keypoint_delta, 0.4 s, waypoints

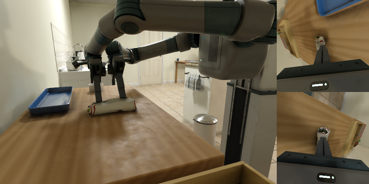R -70 185 673, 20 76 -62, 23 -65 -72, 2. L -168 194 653, 20 76 -62, -23 65 73, 2. Base. Camera 235, 0 24 97, 100 2 0

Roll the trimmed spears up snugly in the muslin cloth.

R497509508503491489501496496 L499511504503491489500496496 B500500500
